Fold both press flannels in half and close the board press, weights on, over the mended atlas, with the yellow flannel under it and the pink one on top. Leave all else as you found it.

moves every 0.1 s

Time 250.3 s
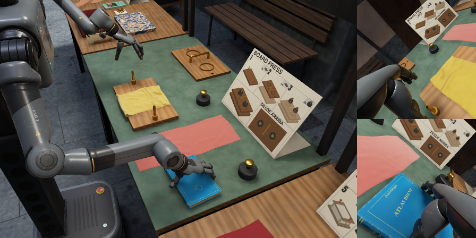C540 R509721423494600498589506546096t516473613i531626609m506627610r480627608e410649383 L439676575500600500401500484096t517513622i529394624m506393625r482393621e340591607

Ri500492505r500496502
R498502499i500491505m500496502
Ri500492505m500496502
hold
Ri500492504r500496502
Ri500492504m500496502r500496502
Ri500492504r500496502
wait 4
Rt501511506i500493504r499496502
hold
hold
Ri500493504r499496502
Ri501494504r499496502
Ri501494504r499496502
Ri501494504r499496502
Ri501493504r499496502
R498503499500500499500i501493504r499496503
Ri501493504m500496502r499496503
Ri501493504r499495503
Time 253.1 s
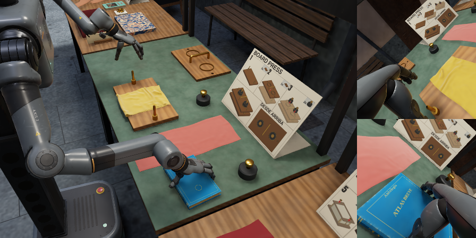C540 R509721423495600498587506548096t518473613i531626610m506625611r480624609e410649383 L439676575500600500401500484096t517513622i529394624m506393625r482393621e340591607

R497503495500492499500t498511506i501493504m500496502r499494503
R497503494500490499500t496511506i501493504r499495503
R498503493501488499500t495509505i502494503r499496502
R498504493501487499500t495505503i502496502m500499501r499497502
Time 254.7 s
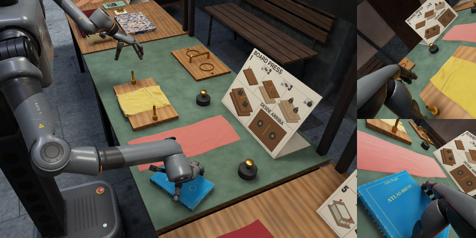C540 R505721416497600495542505591096t517468611i532628608m506625612r481621612e419639378 L439676575500600500401500484096t517513622i529394624m506393625r482393621e340591607

R495502496500486500500i502496503r500499500
R495502496500486500500i502496503
R494502497501486500500i502495503
R494503498501486500500i502495503r500501500
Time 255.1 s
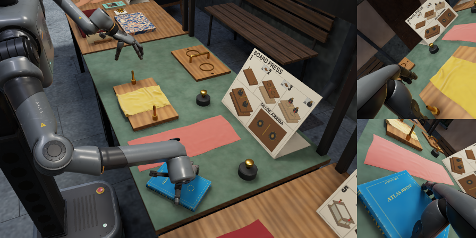C540 R503721415498600495525506597096t517467611i532629608m506625612r481620612e421638378 L439676575500600500401500484096t517513622i529394624m506393625r482393621e340591607

R494503498501486500500t497506504i502496503
R494502498501486500500i502496502 L501500499
R494502498500486500500i502496502r500499500
R495503499500486500500i502496502
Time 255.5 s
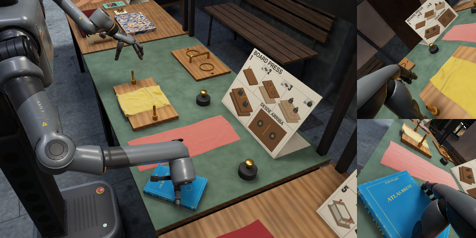C540 R500721414499600494506506600096t517467610i532628608m506625612r481621612e422638379 L439676575500600500401500484096t517513622i529394624m506393625r482393621e340591607

R495502499501486501500i502496502
R494502500501486501500i502496503r500501500
R494502500501486500500t497507504i502497502
R494502500501486500500i502497502
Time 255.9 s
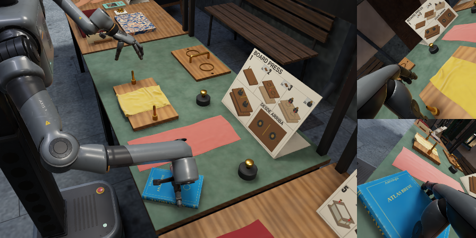C540 R498721414500600495489505599096t517467610i532628608m506625612r481621612e424638380 L439676575500600500401500484096t517513622i529394624m506393625r482393621e340591607

R494502500500486501500i502497502r500499500
R494502500500486501500i502497502
R494502501501487500500i502496502
R494502501501488500500i502496502r500501500
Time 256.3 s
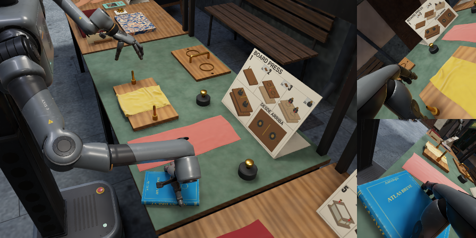C540 R496721413501600494472506596096t517467610i532629608m506625612r481620612e426637381 L439676575500600500401500484096t517513622i529394624m506393625r482393621e340591607

R495502501501489500500t497507504i502496502
R496502501501491501500i502497502
R497502501501494501500i502497502r500499500
R498502501501496500500i502497503
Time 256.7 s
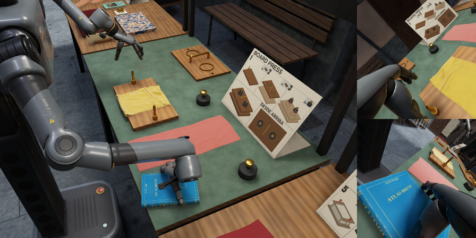C540 R495721413501600495462506592096t516467610i532628608m506625612r481621612e427637382 L439676575500600500401500484096t517513622i529394624m506393625r482393621e340591607

R499502501501497500500i502497503
Ri502497503r500501500
R499502501i502496503
Ri502496502
R500500500500500500500i501496502r500499500
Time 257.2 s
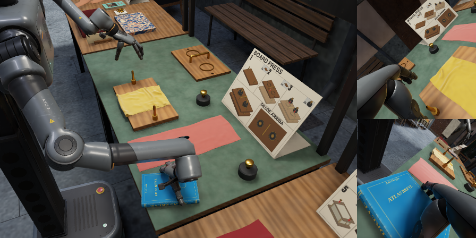C540 R495721413502600495462505592096t516467610i532629608m506625612r480622612e427637382 L439676575500600500401500484096t517513622i529394624m506393625r482393621e340591607

Rt498508505i501496502
Ri501496502
Rt500507504i501496502r500501500
Ri501497502
R500501501501498501500i501497502
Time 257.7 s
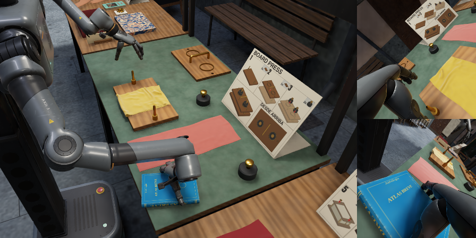C540 R495721413502600494462506592096t516468610i532629607m506625612r481621612e426637381 L439676575500600500401500484096t517513622i529394624m506393625r482393621e340591607

R500502501501497501500t499506504i501497502
Rt499502502i500499501
R499501501t499500500i500500499 L500500500
R499500501t499499499i500501499m500501499r500501499
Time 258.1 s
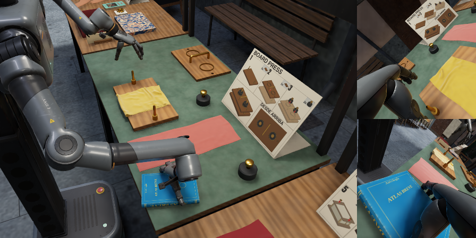C540 R495721413502600494461506592096t517466609i532629607m506625612r480622612e427637382 L439676575500600500401500484096t517513622i529394624m506393625r482393621e340591607

R500498501t499499499m500503498r500502498
Rt499499499m500504497r500503497
R500499500t499498498m500503497r500503497
Rt500497498r500504497
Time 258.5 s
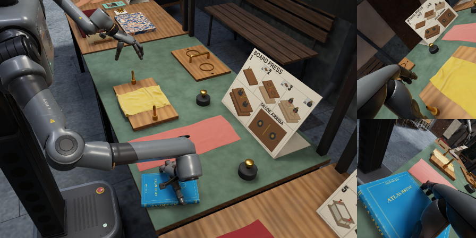C540 R495720414501600495460505591096t516464607i532630606m506629608r480625609e427637382 L439676575500600500401500484096t517513622i529394624m506393625r482393621e340591607

Rm500501499r499506495
Rt501499499m500501500
Rm500501500 L501500498
R500499500m500501500 L503500495500499500500
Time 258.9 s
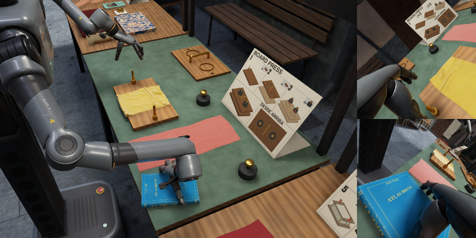C540 R495720414501600495460505591096t517463606i532630606m506630608r480630604e427637382 L440676574500600500401500484096t517513622i529394624m506393625r482393621e340592607

R500497500 L506499490499498500500
R500495500 L509499485499498500500
R500494500 L514499478499497499500
R500493500 L517498471498496499500
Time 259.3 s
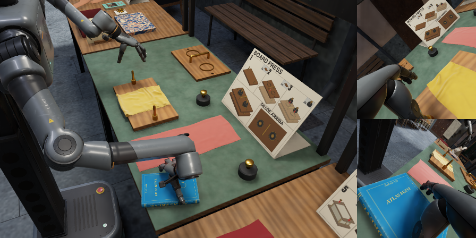C540 R494719414501600495460505591096t517463606i532630606m506631608r480630604e427636381 L443675568501600499402501481096t517513622i529394624m506393625r482393621e343603607

R500491500 L520497467498496499500
R500490500 L522498464498496499500
R500490499 L523499462498496499500
R500489499 L523499461498496500500e540538486
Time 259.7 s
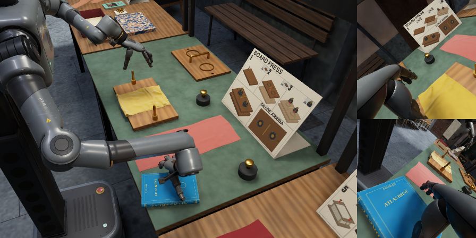C540 R494714414501600495460505591096t517463606i532630606m506631608r480630604e426635379 L454674551502600495403501474096t517513622i529394624m506393625r482393621e355624604

R500489499 L522499462498497499500e540531484
R500488500500501501500 L521500461498497499500e538528481
R501487501500506501500 L520501461497498499500e537526479
R503486501500511501500 L520500463497498499500e534521478
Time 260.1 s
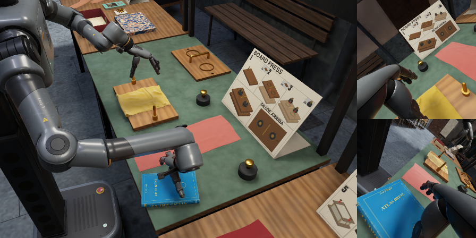C540 R495709414500600495465505594096t517463606i532630606m506631608r480630604e425633377 L463675534503600492405501470096t517513622i529394624m506393625r482393621e372636596

R503487501501514502500 L518501466497498499500e530517478
R504487501501515502500 L516500469e526512480
R504489501500516503500 L513502473498499499500e522510482
R504490501500517502500 L512502476498499499500
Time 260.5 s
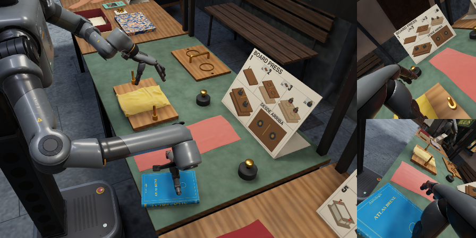C540 R496703414496600496488504599096t517463606i532630606m506631608r480630604e423631374 L470675521504599489405501468096t517513622i529394624m506393625r482393621e384642587

R503491501501516502500 L512501478498499499500
R504491501501516502500 L510501479
R504493501500516502500 L509501480499499499500
R504493501500516502500 L510502481498499499500
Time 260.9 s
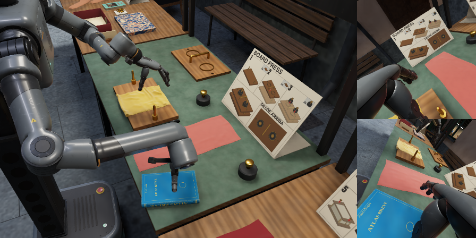C540 R498700415492600498512503599096t517463606i532630606m506631608r480630604e420629372 L474676512505599487406501466096t517513622i529394624m506393625r482393621e391645580

R504493501501516502500 L510502481498499499500
R505493502501516502500 L509502481498499499500
R505494501501516502500 L509502480e513501486
R504494501501516501500 L510502479498499499500e514500485
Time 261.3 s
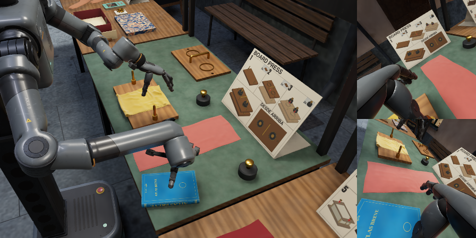C540 R500697416488599501535503593096t517463606i532630606m506631608r480630604e417628370 L479677503507599485406501465096t517513622i529394624m506393625r482393621e396646574

R504495501502517501500 L511503479498499499500
R505494501502517501500 L511504479498499499500
R505494502502516501500e495494495 L511504479498499499500
R505495502502516501500 L510505480498499499500
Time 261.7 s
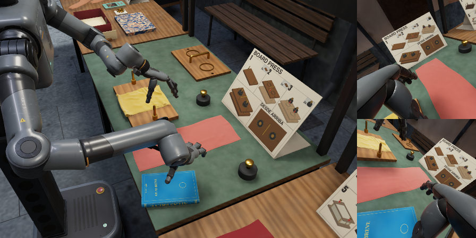C540 R502695416488599507558501582096t517463606i532630606m506631608r480630604e414626368 L484678494508598482407501464096t517513622i529394624m506393625r482393621e402647566

R506495501502516502500 L509506480498499499500
R506495501502516502500 L509506480498499499500
R506495502503516501500 L509507481498499499500
R506496502503516501500 L509508482498499499500
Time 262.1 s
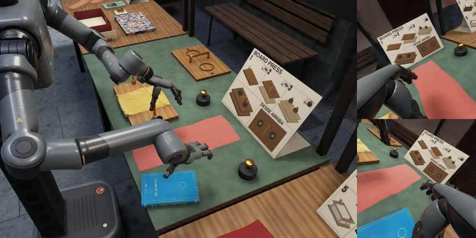C540 R505692417488598514576500565096t517463606i532630606m506631608r480630604e412625367 L488681486509598480407501462096t517513622i529394624m506393625r482393621e405648559

R506496501503516501500 L508509482e508499486
R505496502503516501500 L508509482498499499500e507498486
R506497502503516501500 L508509484
R506498502503515501500 L507510484498499499500
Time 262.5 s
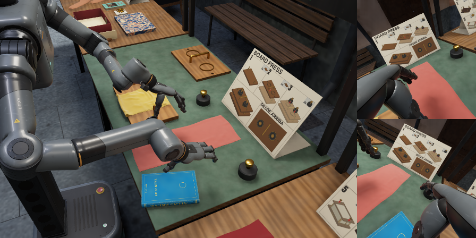C540 R507691418490597521589499545096t517463606i532630606m506631608r480630604e410626366 L491685478510597478408501461096t517513622i529394624m506393625r482393621e408647552

R506498501503515501500 L505510486
R507498501503514500500 L504509487498499499500
R505499502503512500500 L504508490
R504499502502509501500 L503507492499500499500
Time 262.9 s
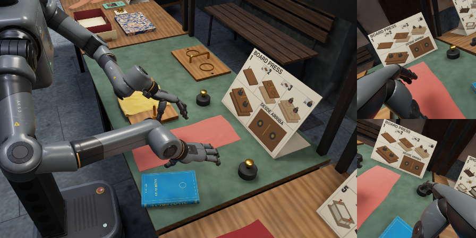C540 R510690419494596527596499527096t517463606i532630606m506631608r480630604e408629367 L493689473511596476408501460096t517513622i529394624m506393625r482393621e409648547

R503499501501506500500 L502504495
R502500501500504500500 L501503497
L500501498
hold
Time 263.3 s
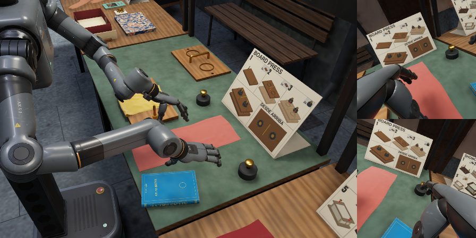C540 R511690419495596528598499522096t517463606i532630606m506631608r480630604e408631368 L494690471512596476408501460096t517513622i529394624m506393625r482393621e409648545

hold
hold
B500500492
B500500476
R499500499 L500500499 B500500456
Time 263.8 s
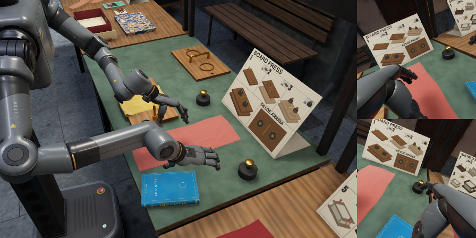C540 R508690414496596527598499518096t517463606i532630606m506631608r480630604e405631367 L493691466511596475407501464096t517513622i529394624m506393625r482393621e411648544

R499500497 B500500443
B500500440
R499500498501501500500 B500500447
B500500461
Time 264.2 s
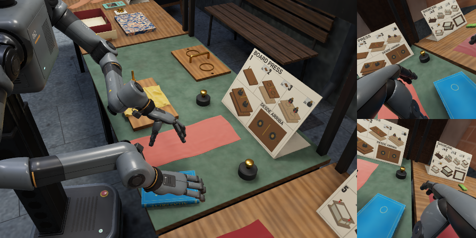C540 R495690387501596529600499501096t517463606i532630606m506631608r480630604e385630360 L489690442506596474402501480096t517513622i529394624m506393625r482393621e421648534

R500500503500500500500 B500500481
hold
R502500503 L501500502
hold
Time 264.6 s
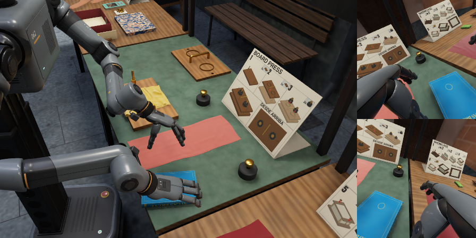C540 R494690386501596529600499499096t517463606i532630606m506631608r480630604e381631359 L489690440506596474402501482096t517513622i529394624m506393625r482393621e423648531

hold
hold
R499499500
hold
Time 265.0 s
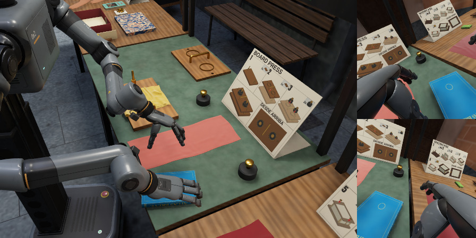C540 R494690386501596529600499499096t517463606i532630606m506631608r480630604e382631359 L489690440506596474402501482096t517513622i529394624m506393625r482393621e423648531

L500500501
hold
hold
Rt500501501i500498502m500497501
Rt500506506i499492508m500473507r501487506
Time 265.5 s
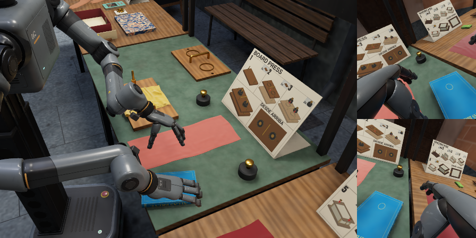C540 R494690386501596529600499499096t517464607i532629607m506629608r480630604e381631359 L489690441506596474402501482096t517513622i529394624m506393625r482393621e423648532

Rt500513511i498483514m500436498r505447509
Rt500520513i498482513m500425478r507418483
Rt500517509i498482510m500443463r506428458
Rt500512505r503462459
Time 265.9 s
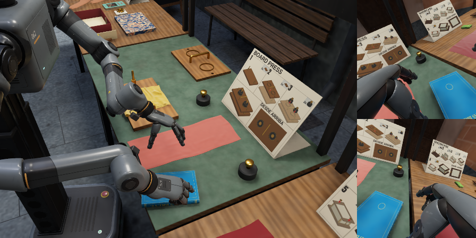C540 R494690386501596529600499499079t517483620i529609622m506548585r487544582e381631359 L489690441506596474402501482096t517513622i529394624m506393625r482393621e423648532

hold
Rm500498494r500499493
Rm500499497r500500495
hold
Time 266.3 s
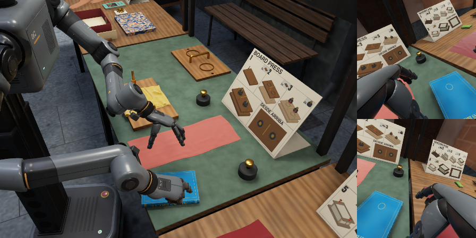C540 R494690386501596529600499499071t517487622i529605624m506544576r487541568e381631359 L489690441506596474402501482096t517513622i529394624m506393625r482393621e423648532

Lm500513500r500505501
Lm500539491r502528499
Lm500556469r505559478
Lm500547455r504559452
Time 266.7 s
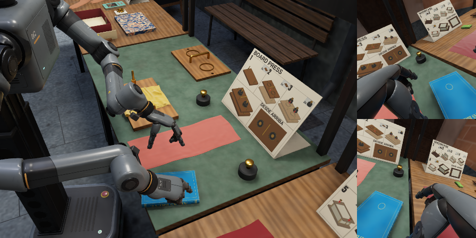C540 R494690386501596529600499499071t517487622i529605624m506544575r487541567e381631359 L489690440506596474402501482078t517513622i529394624m506443606r486439612e423648532

Lm500524460r502534451
Lm500507479r500510469
Lm500501492r500500489
Lr500500495
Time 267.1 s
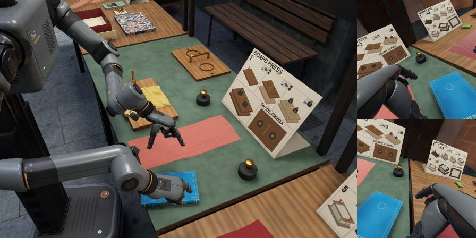C540 R494690386501596529600499499071t517487622i529605624m506544575r487541567e381631359 L489690441506596474402501482072t517513622i529394624m506456576r487460570e423648532

Lm500500499
Lr500500498
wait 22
R500501501 L500501500
R500503501 L500503499
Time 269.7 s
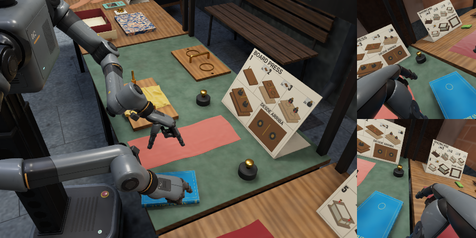C540 R494690386501596529600499499071t517487622i529605624m506544575r487541567e381631359 L489691441506596474402501482072t517513622i529394624m506456575r487460567e423648532

R500506501 L500506499
R500509502 L500509499
R499512503 L500512499
R499515503 L501515498
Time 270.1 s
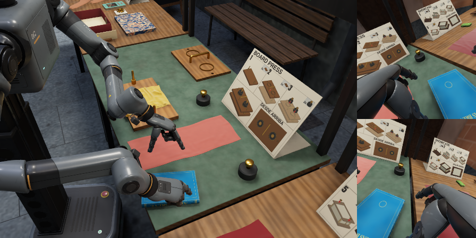C540 R494695387501596529600499499071t517487622i529605624m506544575r487541567e382633360 L489695440506596474402501482072t517513622i529394624m506456575r487460567e422649531

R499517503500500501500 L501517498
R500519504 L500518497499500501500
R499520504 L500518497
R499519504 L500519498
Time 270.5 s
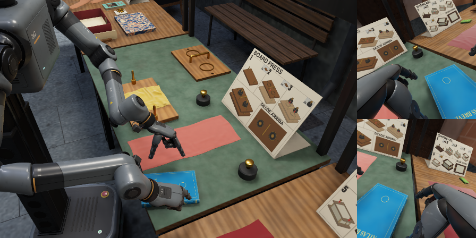C540 R493703389500596529600500499071t517487622i529605624m506544575r487541567e383636363 L489703439505596473402500482072t517513622i529394624m506456575r487460567e421650528

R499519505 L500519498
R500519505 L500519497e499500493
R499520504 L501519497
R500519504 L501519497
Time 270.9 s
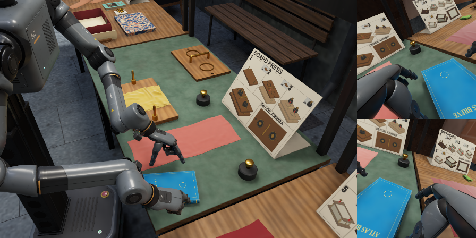C540 R493712390500596529600500499071t517487622i529605624m506544575r487541567e383641365 L490712437505596473402500482072t517513622i529394624m506456575r487460567e420650525

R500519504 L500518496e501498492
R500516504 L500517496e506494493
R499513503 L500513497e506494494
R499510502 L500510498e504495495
